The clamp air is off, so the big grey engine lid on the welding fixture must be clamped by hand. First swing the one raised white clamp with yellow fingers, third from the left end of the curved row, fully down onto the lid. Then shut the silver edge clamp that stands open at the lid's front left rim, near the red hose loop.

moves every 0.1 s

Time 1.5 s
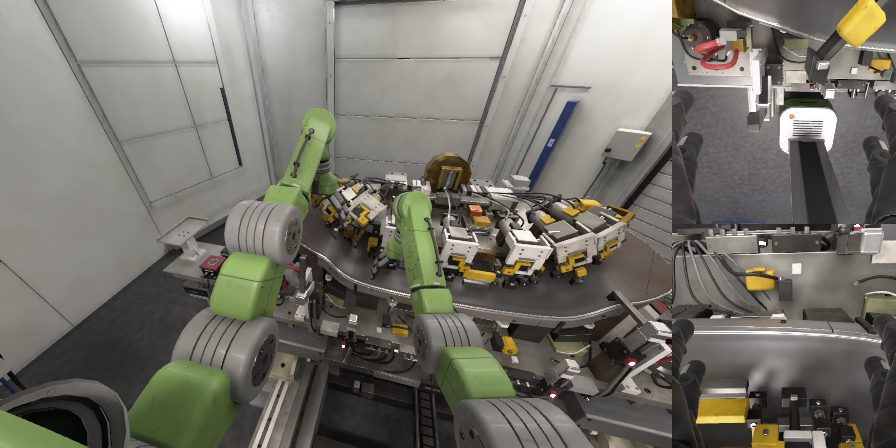C535 R548639377500600500403500523126t518426647i518574647m482574647r482426647e549604304 L489596395500600500597500478126t518574647i518426647m482426647r482574647e472556322

R500498496 L500499497t500499500i500501500m500501500r500499500
R501499496 L500499498501500500500t500494500i500506500m500506500r500494500
R504499497 L500497499502501500500t500488500i500512500m500512500r500488500
R508499498501502500500 L502494501505501500500t500489500i500512500m500512500r500488500
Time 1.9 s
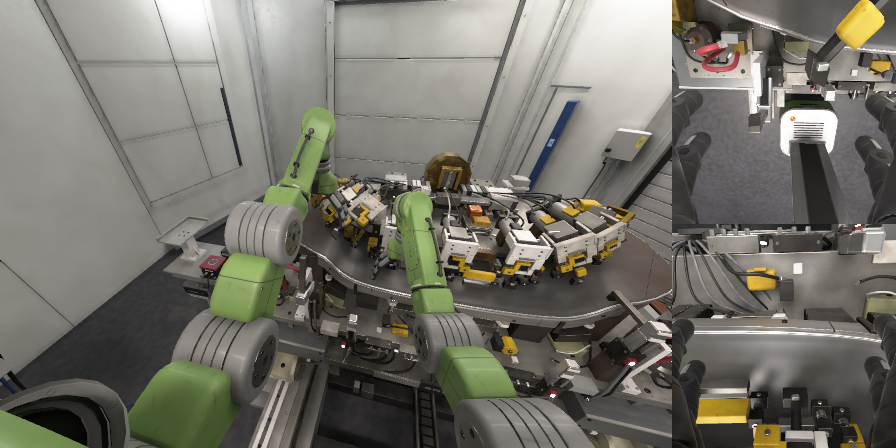C535 R549639377500600500403500523126t518426647i518574647m482574647r482426647e550604304 L489595396500600502597500477114t518565647i518435647m482435647r482565647e472556322

R512500498502503500500e503501500 L504491502508501499500t500491500i500511500m500511500r500489500e502515500
R514501498 L508490502510502499500t500494500i500511500m500511500r500489500
R514500497501502500500 L513490501511503499500t500495500i500511500m500511500r500489500
R510499497 L520491500512503499500t500495500i500511500m500511500r500489500
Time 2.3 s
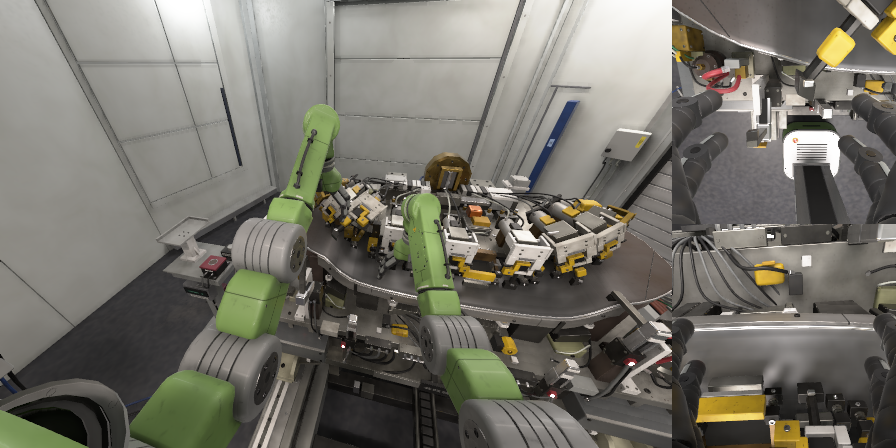C535 R554640378500600502404500526126t518426647i518574647m482574647r482426647e553605304 L493591398502598517597503474092t518556647i518448647m482448647r482552647e474563320

R505499497 L526494499512502499500t500493500i500511500m500511500r500489500
R502499497 L530500499511502499500t500492500i500511500m500511500r500489500e515516492
R500499497500501500500 L533504499510502499500t500491500i500512500m500512500r500488500
L533508500508502499500t500491500i500512500m500512500r500488500
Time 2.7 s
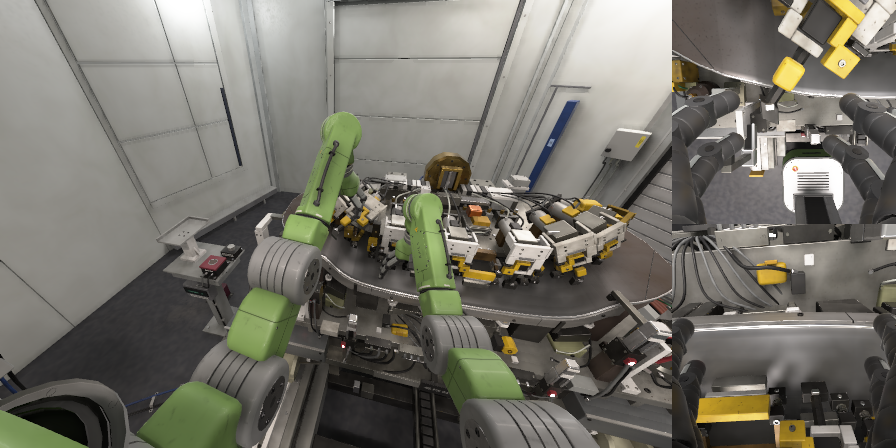C535 R555640378500600502404499527126t518426647i518574647m482574647r482426647e553605304 L506591399504595532596506472069t518547647i518461647m482461647r482538647e480571317

R500498497 L533511501507502499500t500491500i500512500m500512500r500488500
L530514501506502499500t500492500i500512500m500512500r500488500
L527515501506501499500t500490500i500512500m500512500r500487500
L520512501504501499500t500488500i500513500m500513500r500487500
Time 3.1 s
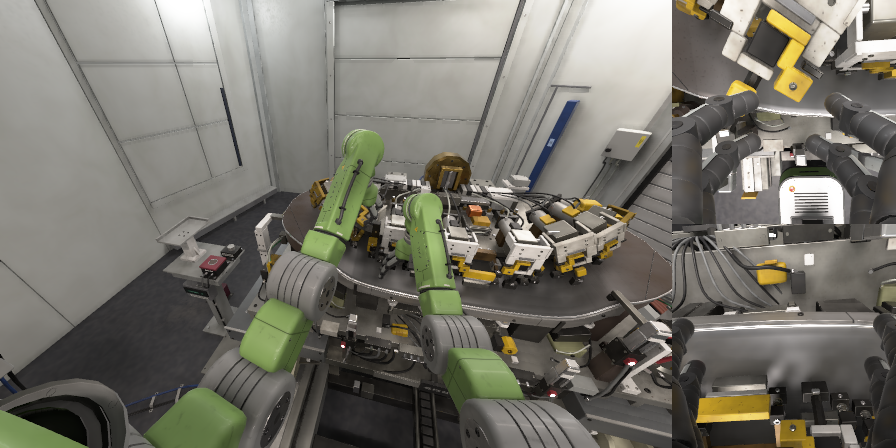C535 R555640378500600502404499527126t518426647i518574647m482574647r482426647e553605304 L519598401506592540595507470044t518535647i518476647m482476647r482524647e486578315

L512508500503501500500t500488500i500513500m500513500r500487500
L506503499t500487500i500506500m500506500r500494500
Lt500487499i500506499m500506499r500495499
Li500502499m500502499
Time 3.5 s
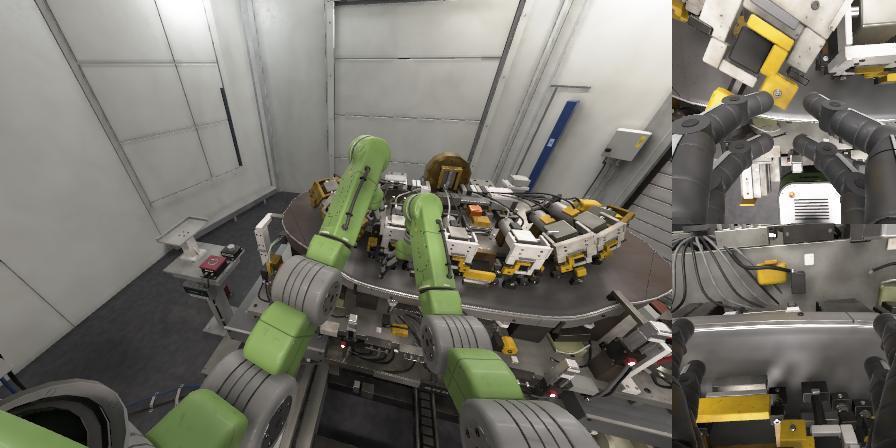C535 R555640378500600502404499527126t518426647i518574647m482574647r482426647e553605304 L521599401506591541595508470018t518519647i518485647m482485647r482515647e488580315

Lt500494498i500513496m500513496r500487496
Lt500498500i500501500m500501500r500499500
Lt500497500i500503499m500503499r500497499
Lt500489496i500512494m500512494r500488494
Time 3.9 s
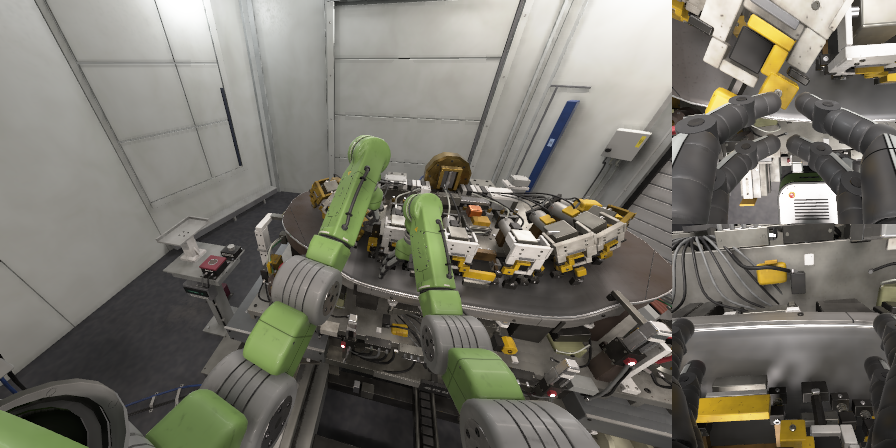C535 R555640378500600502404499527126t518426647i518574647m482574647r482426647e553605304 L521599401506591541595508470008t518514646i518490645m482490645r482510645e488580315

Lt500499500i500497501m500497501r500503501
L499499497t500499500i500501500m500501500r500499500
Lt500503503i500491504m500494503r500507503
Li500495502
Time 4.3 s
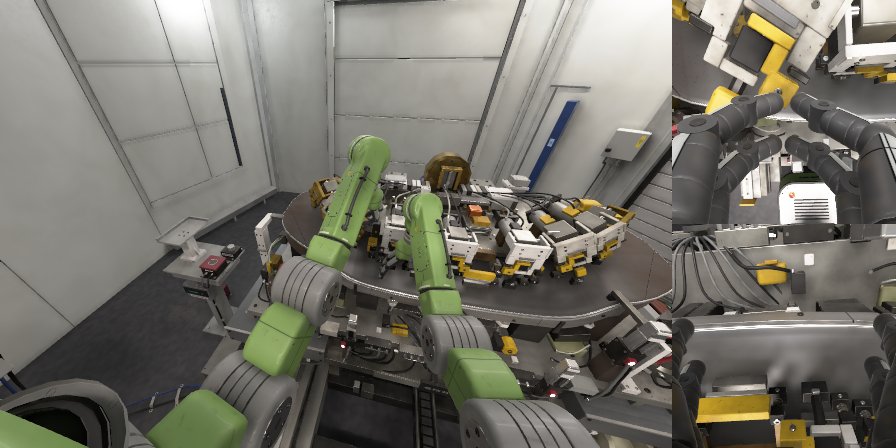C535 R555640378500600502404499527126t518426647i518574647m482574647r482426647e553605304 L521599401506591541595508470006t518512646i518490646m482490646r482510646e488581314

Lt500501501
hold
L499503500t500494500i500504500m500505500r500495500
L500510504t500495500
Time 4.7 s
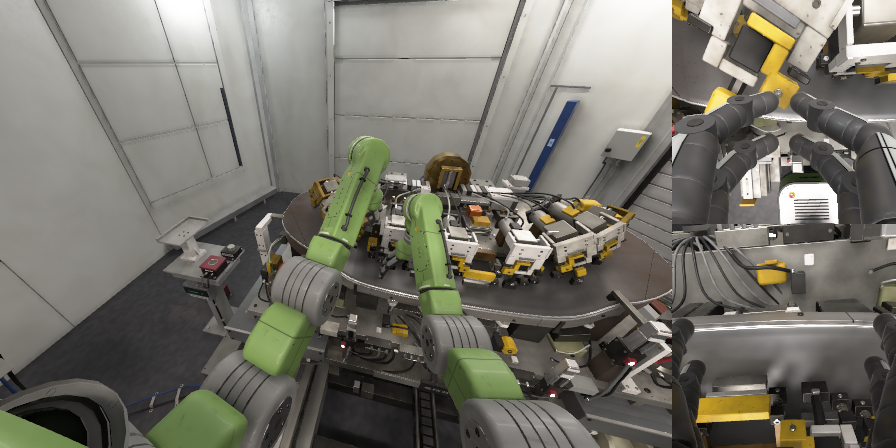C535 R555640378500600502404499527126t518426647i518574647m482574647r482426647e553605304 L521600401506591541595508470005t518510647i518489647m482490647r482511647e488581315

L499517505501500499500t500495500i500505500m500505500
L497521503503500498500t500495500i500505500m500505500r500495500
L496524500506501496500t500498500i500502500m500502500r500498500
L495530499508502496500t500493496i500509496m500511495r500489495
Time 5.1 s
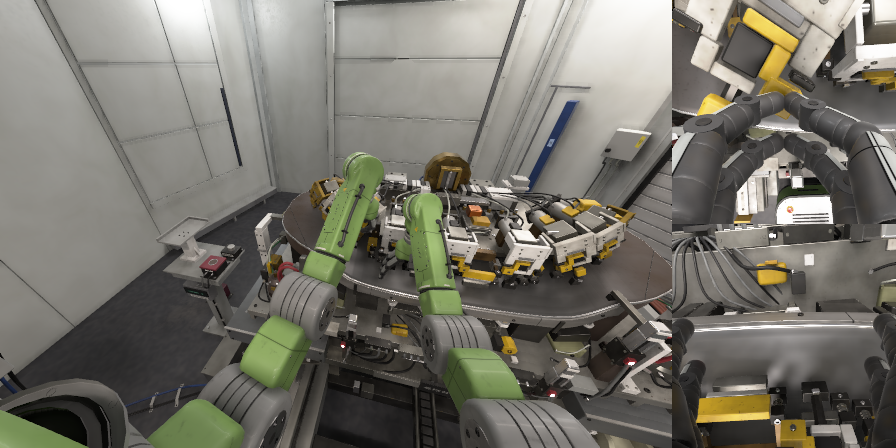C535 R555640378500600502404499527126t518426647i518574647m482574647r482426647e553605305 L520608403510588547595506469000t518506647i518493646m482493647r482507647e486589314

Re500499500 L494537500509503496500t500483491i500523487m500524486r500476486e489550488
L495539504509503496500t500475485i500534478m500535476r500465477
L496540508509503495500t500475485i500534478m500535476r500465476
L497540512509503496500r500466477
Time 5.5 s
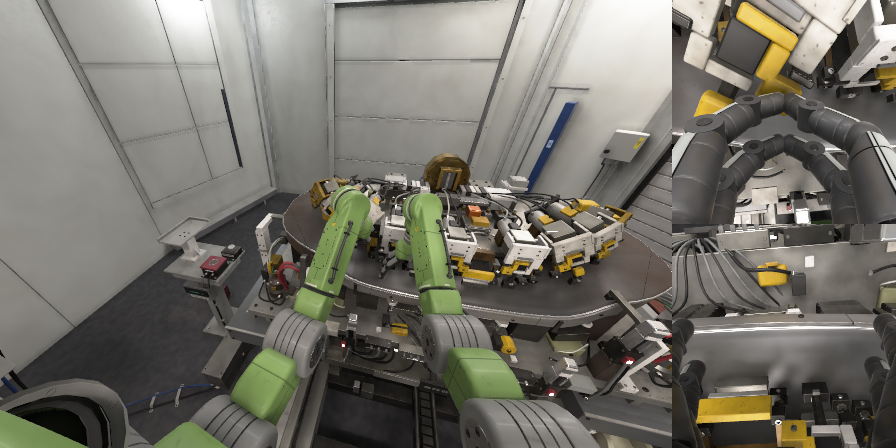C534 R555639379500600502404499527126t518426647i518574647m482574647r482426647e553605306 L519621406519578559594504465000t518504645i518495645m482496646r482505646e481609309

L499539515509503496500i500533478
L501537519509503496500
L502533520508503497500
L503527520507502498500
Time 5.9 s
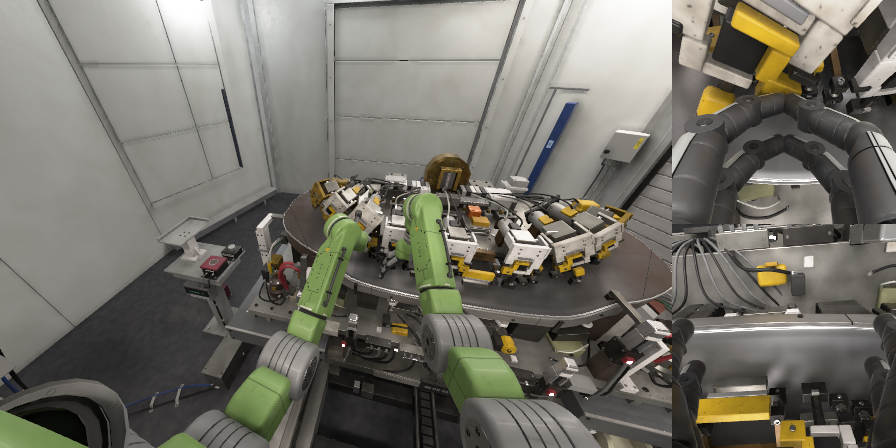C534 R555639379500600502404500527126t518426647i518574647m482574647r482426647e554604306 L520633412526568568592504461000t518504645i518495645m482496646r482505646e478621304

L503520517506501498500
L503514513504501498500
L502509509503501499500
hold
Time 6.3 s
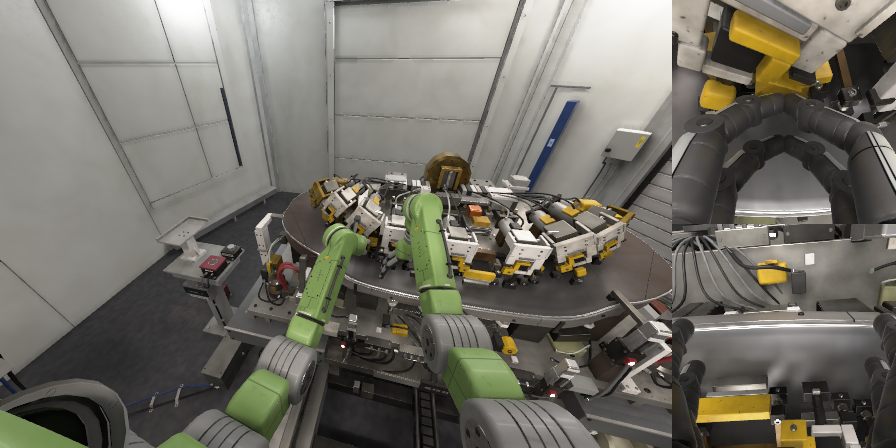C535 R555640378500600502404500527126t518426647i518574647m482574647r482426647e553604304 L520638415528563572591504460000t519504645i518495645m482496646r482505646e476624302

hold
hold
L500498497
hold
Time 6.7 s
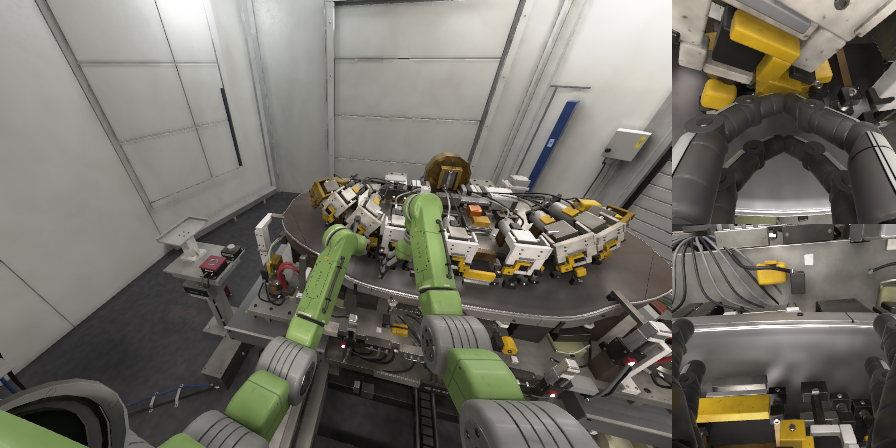C535 R555640378500600502404499527126t518426647i518574647m482574647r482426647e553605304 L520638415528563572592504460000t519504645i518495645m482496646r482505646e476624302

hold
hold
hold
L500500500t500479487i500530481m500531479r500469480
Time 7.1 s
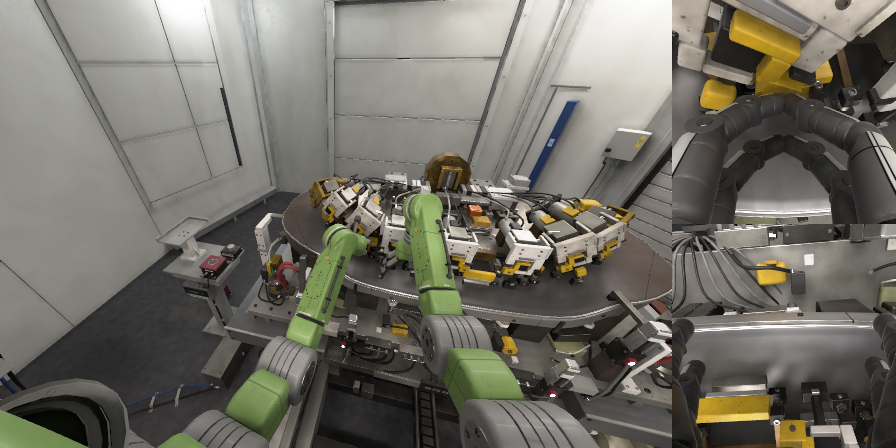C535 R555640378500600502404500527126t518426647i518574647m482574647r482426647e553605304 L521638415528563572592504460000t519504645i518495645m482496646r482505646e476624302

Lt500485492i500522488m500522487r500478487
L500499499t500492496i500512494m500513493r500488493
Lt500500499i500502499m500502498r500498498
Lt500500499i500501500m500501499r500498499
L500499498r500498499
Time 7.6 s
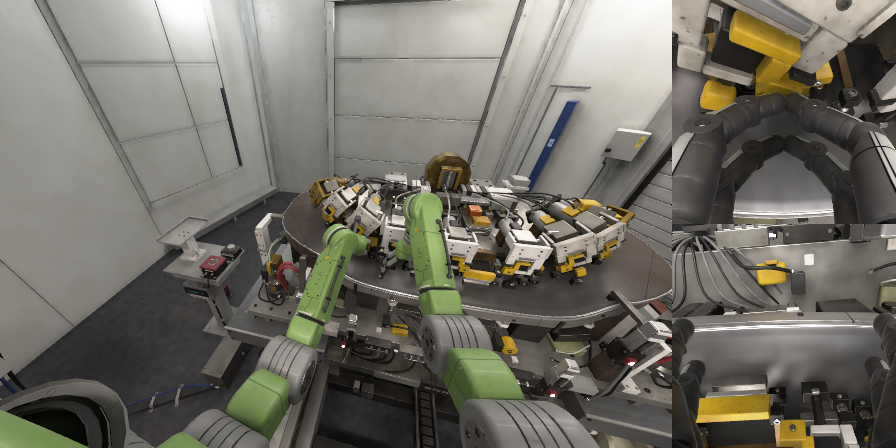C535 R555640378500600502404500527126t518426647i518574647m482574647r482426647e553605304 L521638416528563572592504460000t519506646i518494646m482494646r482507646e476624302

L495499492500499500500t500499499i500501499
L489498484499499500500
L481496472499498500500t500498499i500502499
L474494462498497500500
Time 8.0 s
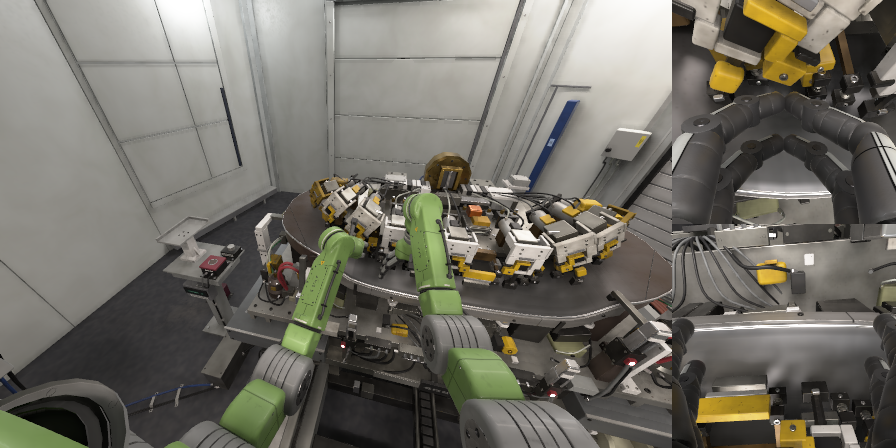C535 R555640378500600502404499527126t518426647i518574647m482574647r482426647e553605304 L516638409527564572592504461000t519507646i518493645m482494646r482507646e473627297

L471493456498497500500
L471490455498497500500
L472489456497497500500
L473488456497497500500e488509475
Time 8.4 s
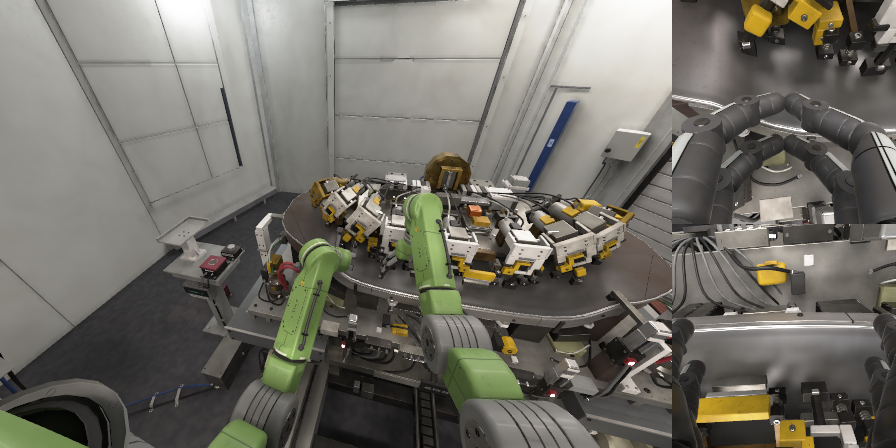C535 R555640378500600502404500527126t518426647i518574647m482574647r482426647e553605305 L504634391525566571594503465000t519507646i518493646m482494646r482507646e467633284

L472487457497496500500i500503499e489508476
L471486457497496500500t500497499
L468486459497496500500
L465488462497496500500
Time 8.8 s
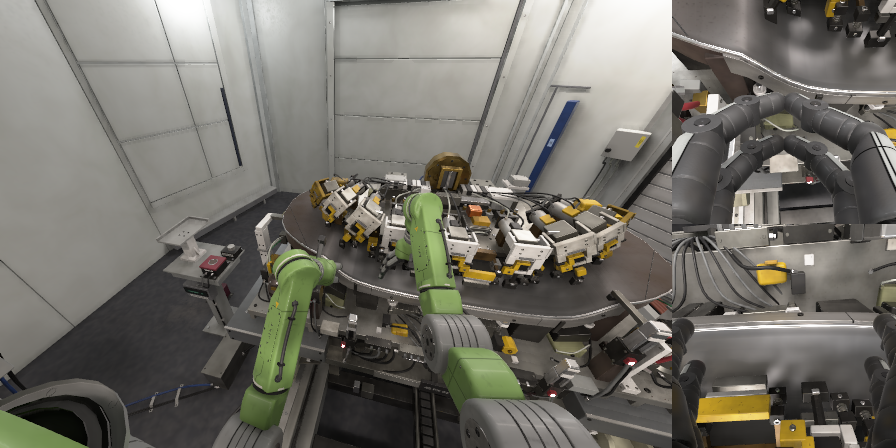C535 R555640378500600502404500527126t518426647i518574647m482574647r482426647e553604304 L492628373521568571595501470000t519506646i518493646m482494646r482507646e462636272

L459495472496496500500
L455502484496496501500m500503498
L462506496497496501500
L474507503
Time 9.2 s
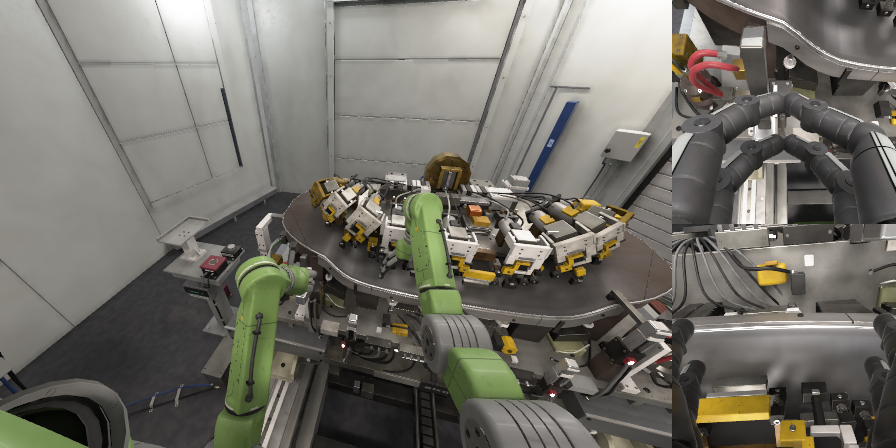C535 R555640378500600502404500527126t518426647i518574647m482574647r482426647e553605305 L475628366518570569597500475000t519506646i518493646m482494646r482507646e457636266

L487505504499499500500m500503499r500497499
L496502501
hold
hold
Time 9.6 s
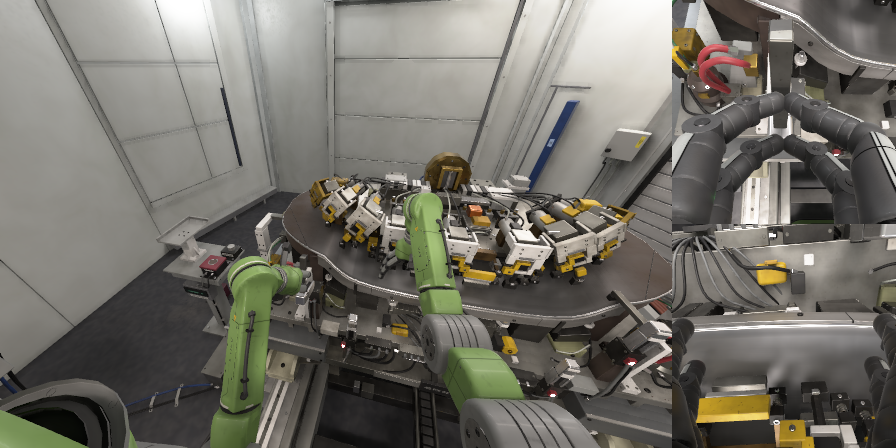C535 R555640378500600502404500527126t518426647i518574647m482574647r482426647e553604304 L472630367517571568597500476000t519506646i518493646m482494646r482507646e457636265

hold
Lm500504499
L500499499
L500499498
hold
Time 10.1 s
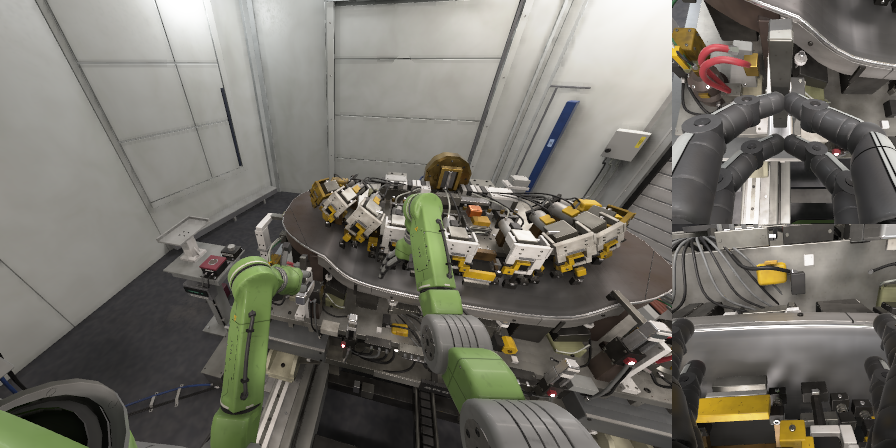C535 R555640378500600502404500527126t518426647i518574647m482574647r482426647e553605304 L472630366517571568597500476000t519506646i518493646m482494646r482507646e457636265

hold
hold
L502501509
L505503520500499500500r500496498
L506499526499499501500e504495527
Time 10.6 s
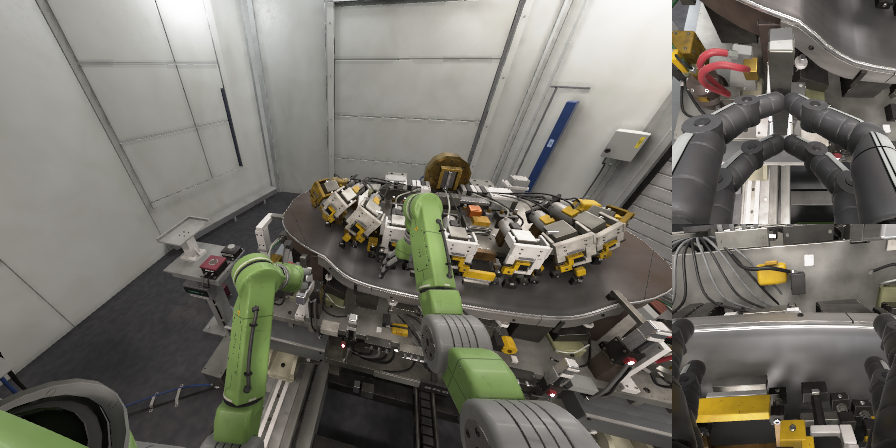C535 R555639378500600502404500527126t518426647i518574647m482574647r482426647e553605305 L473631371517571568597500477000t519506646i518493646m482494646r482507646e457635269

L507492528498500501500e505490533
L509489531497500501500e506485539
L510491535496500501500t500488494i500514493m500516491r500484492
L510495538496500501500t500479489i500527484m500528482r500472483
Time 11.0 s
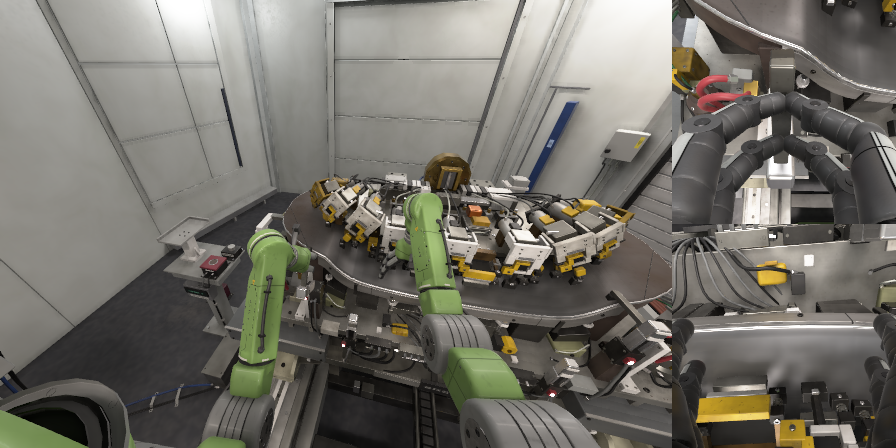C535 R555639378500600502404500527126t518426647i518574647m482574647r482426647e553605305 L476627384515575565597500477000t519506646i518495644m482495646r482506645e459630285

L510499539496500501500t500475485i500532479m500534476r500466477
L510503538496500501500t500481490i500524487m500526485r500474485
L509505537496500501500t500487494i500516493m500518491r500483491
L509509535496500501500m500517492r500483492
